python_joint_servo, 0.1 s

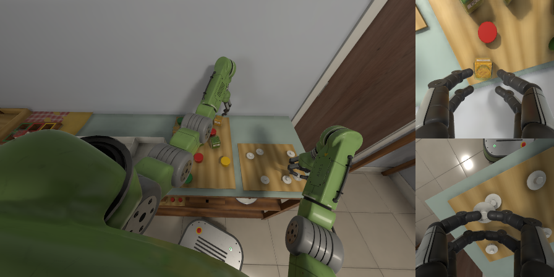R joints 4 -11 80 48 113 156 19, 511 -229 74, 0 0 -100, 0 100 0, 8, tips 18 -12 131, 18 12 130, -18 6 128, -18 -6 128. L joints 3 53 18 42 121 143 35, 692 238 125, 3 5 -100, -9 99 5, 41, tips 18 29 147, 18 -29 146, -18 -29 147, -18 29 147. Torso joints 674. Base. Head 26 53. Camera 104 27 673, 54 27 -80, 43 -90 -1
right.servo_j([0.066, -0.196, 1.390, 0.833, 1.971, 2.724, 0.335])
right.gripper.move(0.008)
right.move_thumb(0.018, -0.012, 0.131)
right.move_index(0.018, 0.012, 0.130)
right.move_middle(-0.018, 0.006, 0.128)
right.move_ring(-0.018, -0.006, 0.128)
left.servo_j([0.051, 0.922, 0.309, 0.727, 2.113, 2.490, 0.612])
left.gripper.move(0.041)
left.move_thumb(0.018, 0.029, 0.147)
left.move_index(0.018, -0.029, 0.146)
left.move_middle(-0.018, -0.029, 0.147)
left.move_ring(-0.018, 0.029, 0.147)
torso.move(0.674)
base.move(0.000, 0.000, 0.000)
head.move(0.448, 0.919)

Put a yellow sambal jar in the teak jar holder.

right.servo_j([0.067, -0.193, 1.387, 0.832, 1.972, 2.723, 0.336])
right.gripper.move(0.000)
right.move_thumb(0.018, -0.006, 0.127)
right.move_index(0.018, 0.000, 0.123)
right.move_middle(-0.018, 0.001, 0.125)
right.move_ring(-0.018, 0.000, 0.124)
left.servo_j([0.050, 0.924, 0.306, 0.726, 2.116, 2.488, 0.615])
left.move_index(0.018, -0.028, 0.147)
base.move(0.000, 0.000, -0.001)
